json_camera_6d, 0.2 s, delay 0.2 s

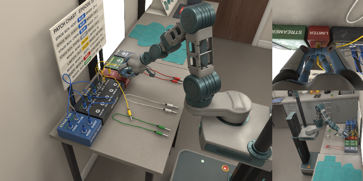R -70 -101 1303, -67 30 67, -71 -1 -70, 5, tips 0 -8 156, 10 0 156, 0 16 158, -14 0 159. Base. Camera 1758, 2 -73 -68
{"arm": {"position": [-0.070, -0.101, 1.303], "rotation": [0.206, 0.953, -0.222, -0.710, -0.010, -0.704], "gripper": 0.005, "thumb": [0.000, -0.008, 0.156], "index": [0.010, 0.000, 0.156], "middle": [0.000, 0.016, 0.158], "ring": [-0.014, 0.000, 0.159]}, "base": [0.000, 0.000, 0.000]}

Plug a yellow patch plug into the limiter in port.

{"arm": {"position": [-0.070, -0.094, 1.310], "rotation": [0.211, 0.951, -0.227, -0.714, -0.009, -0.701], "gripper": 0.000, "thumb": [0.000, -0.005, 0.154], "index": [0.004, 0.000, 0.153], "middle": [0.000, 0.006, 0.153], "ring": [-0.003, 0.000, 0.154]}, "base": [0.000, 0.000, 0.000]}
